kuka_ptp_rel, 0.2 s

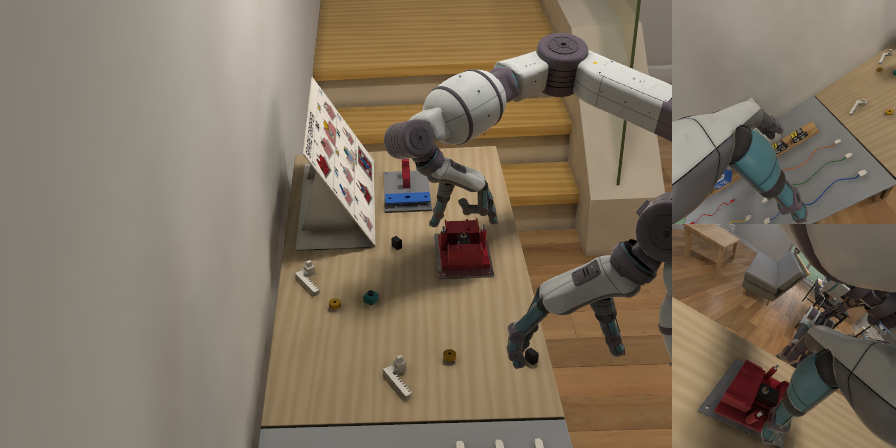R joints 141 45 -108 87 128 -112 -134, 690 -290 113, -3 0 -100, -100 4 3, 79, tips 22 -11 153, 22 122 155, 8 55 93. L joints 98 64 -11 116 74 -114 32, 614 433 349, 0 0 -100, -100 0 0, 119, tips 21 14 152, 30 -130 154, 6 -130 154. Torso joints 280. Base. Camera 872 1467 1257, 5 -84 -54, -100 -2 -7

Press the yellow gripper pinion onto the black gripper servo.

R: PTP_REL {A1 0.76, A2 2.65, A3 -0.27, A4 -1.38, A5 0.79, A6 0.05, A7 2.31}
R: GRIP(65.1)
R: SET_thumb({thumb_x 0.0, thumb_y 6.5, thumb_z 0.6})
R: SET_index({index_x 0.1, index_y -7.0, index_z 0.1})
L: PTP_REL {A1 0.21, A2 -0.04, A3 -0.04, A4 -0.03, A5 0.03, A6 -0.11, A7 0.01}
SET_torso({t1 -0.9})
